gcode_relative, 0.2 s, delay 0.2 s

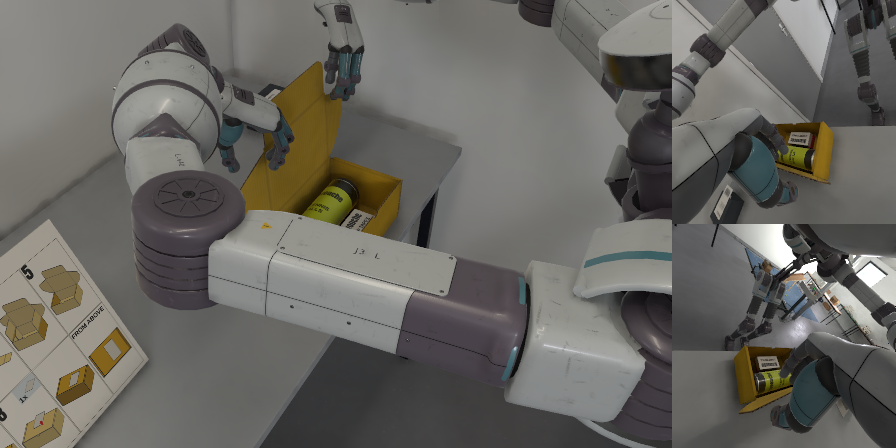R 730 -450 1060, 11 14 -99, -72 70 2, 50, tips 21 23 153, 30 93 155, 6 93 154. L 733 -129 1060, 11 -14 -98, 74 68 -1, 49, tips 21 -23 153, 30 -92 155, 6 -93 154. Base. Camera 156 753 1810, 32 -69 -65, -89 -45 4

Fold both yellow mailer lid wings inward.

T1 G91 G1 X-1.1 Y0.2 Z-11.7 A0.0 B0.0 C0.0 S49.8
T2 G91 G1 X0.1 Y0.0 Z-12.4 A0.0 B0.0 C0.0 S48.9
